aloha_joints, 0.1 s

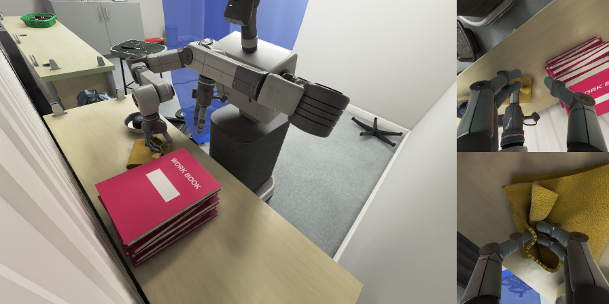R joints 92 35 -78 118 86 -94 120, 534 -56 37, -10 8 -99, 77 -62 -13, 6, tips 0 -10 141, 12 14 144, -12 13 144. L joints 131 35 -92 122 -82 92 141, 434 68 185, 23 6 -97, 56 81 18, 36, tips 0 27 146, 12 -26 147, -12 -26 147. Torso joints 117. Camera 832 559 633, -57 -48 -67, -71 70 11
[2.282, 0.615, -1.611, 2.129, -1.430, 1.602, 2.454, 0.29, 0.000, 0.027, 0.146, 0.012, -0.026, 0.147, -0.012, -0.026, 0.147, 1.604, 0.604, -1.369, 2.052, 1.493, -1.646, 2.099, 0.05, 0.000, -0.010, 0.141, 0.012, 0.014, 0.144, -0.012, 0.013, 0.144, 0.117]

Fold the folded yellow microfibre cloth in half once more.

[2.283, 0.615, -1.611, 2.129, -1.430, 1.602, 2.454, 0.29, 0.000, 0.027, 0.146, 0.012, -0.026, 0.146, -0.012, -0.026, 0.147, 1.605, 0.592, -1.367, 2.075, 1.496, -1.652, 2.133, 0.22, 0.000, -0.023, 0.145, 0.012, 0.022, 0.146, -0.012, 0.022, 0.146, 0.117]
